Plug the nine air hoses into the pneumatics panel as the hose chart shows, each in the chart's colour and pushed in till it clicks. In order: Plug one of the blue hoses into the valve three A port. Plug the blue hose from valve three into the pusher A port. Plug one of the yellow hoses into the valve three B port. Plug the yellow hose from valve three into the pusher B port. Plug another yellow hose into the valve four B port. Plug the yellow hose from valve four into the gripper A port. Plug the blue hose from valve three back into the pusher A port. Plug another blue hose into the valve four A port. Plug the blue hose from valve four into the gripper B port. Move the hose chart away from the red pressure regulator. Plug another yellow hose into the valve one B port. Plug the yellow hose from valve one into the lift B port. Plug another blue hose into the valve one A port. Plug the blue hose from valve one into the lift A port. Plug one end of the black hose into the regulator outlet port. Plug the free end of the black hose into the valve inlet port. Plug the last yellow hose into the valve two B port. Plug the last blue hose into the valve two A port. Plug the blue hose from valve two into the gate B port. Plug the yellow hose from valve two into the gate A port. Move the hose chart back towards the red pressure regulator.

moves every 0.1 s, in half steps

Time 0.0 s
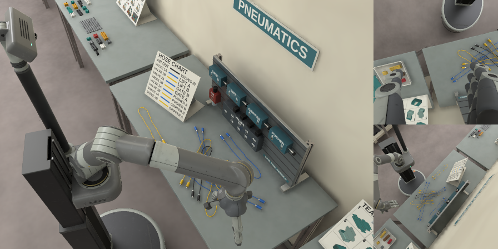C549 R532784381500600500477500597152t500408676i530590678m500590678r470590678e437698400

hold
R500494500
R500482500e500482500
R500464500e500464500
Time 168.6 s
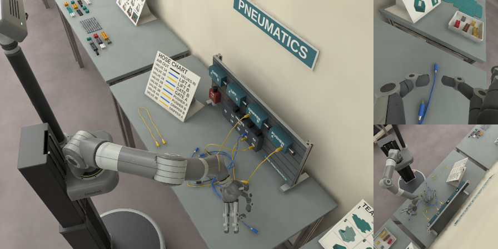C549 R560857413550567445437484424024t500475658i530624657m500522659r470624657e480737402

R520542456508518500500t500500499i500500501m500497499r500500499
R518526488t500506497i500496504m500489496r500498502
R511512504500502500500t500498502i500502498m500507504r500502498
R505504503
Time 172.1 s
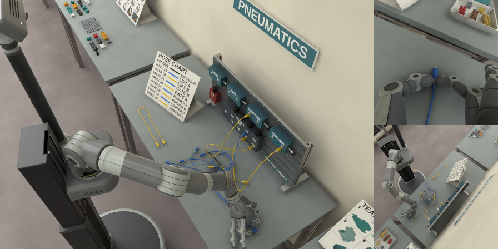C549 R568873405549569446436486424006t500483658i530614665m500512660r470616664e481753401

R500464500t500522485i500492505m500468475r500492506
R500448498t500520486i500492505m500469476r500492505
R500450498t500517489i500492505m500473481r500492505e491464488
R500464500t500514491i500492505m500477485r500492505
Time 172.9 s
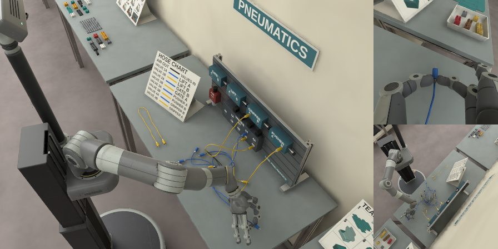C549 R568862405549569447436487424006t500483658i530597676m500512661r470599675e480744399

Rm500483490r500498501
R500498502i500499500
R498490509496494499500
R494478520490488494500i500497501r500499500
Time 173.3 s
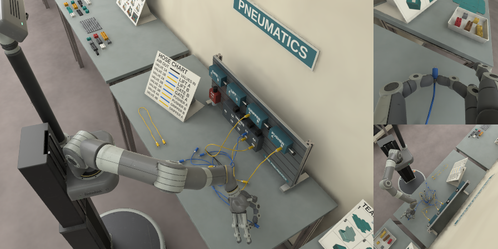C549 R568861406551567447438485423006t500483658i530596676m500512661r470597676e480743399

R491456539483478488500
R489436556475468483500e500458518
R486422571470458478500t500512493m500481488r500498500e498456517
R486414581468450477500t500514491m500478485e496456517
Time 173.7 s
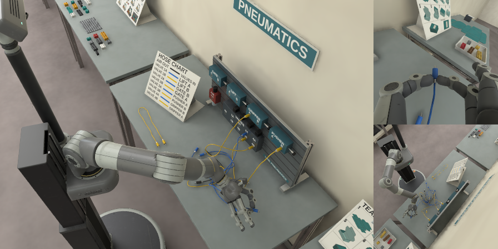C549 R566845420573549453459476412006t500483658i530594676m500512661r470595676e480735402

R494414588472442478500t500516490m500475483
R504420587477436481500t500518488m500472480
R512428586481434488500t500520487m500470477
R516434585485436495500t500521485m500467474
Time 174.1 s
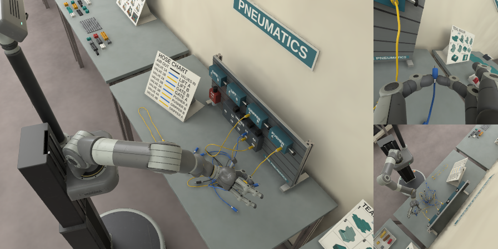C549 R567828440593534486500464407006t500483658i530595676m500512661r470594676e476722404

R515436589483442506500
R512436594477450516500
R503438592473468525500
R496446585470486530500
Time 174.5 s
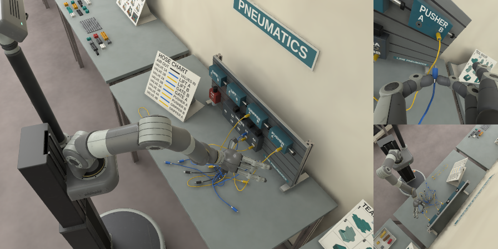C549 R569815460588547507533450420006t500483658i530595676m500512661r470594676e469703415

R500454576472496527500
R507462566477500524500
R514470560478504520500
R533478554485504514500
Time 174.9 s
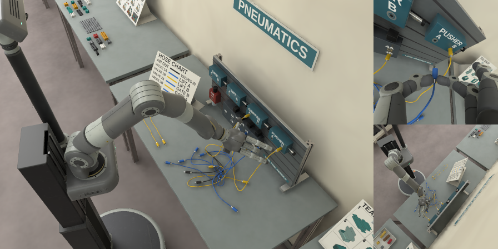C549 R571808474580560498542443429005t500483658i530595676m500512661r470594676e463690441

R551488550
R551498533
R538502520498500500500
R519500510
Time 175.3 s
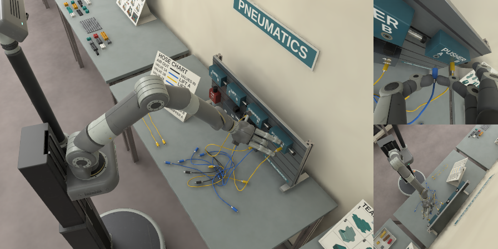C549 R581807481578562497543443430005t500483659i530595676m500512661r470594676e465693451

R508498506i500499500m500469476r500500501e505506497
Rt500518488i500496501m500473481r500497502
Rt500515490i500493503m500478485r500493503
Rt500511492m500483489r500494502
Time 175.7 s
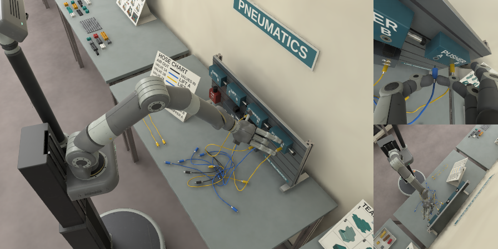C549 R581807481579562497542443430005t500483659i530590678m500512661r470590678e466694450

Rt500511493i500499501m500484490r500498500
Ri500503499r500503499
hold
R507500503501498498500i500504498r500504499
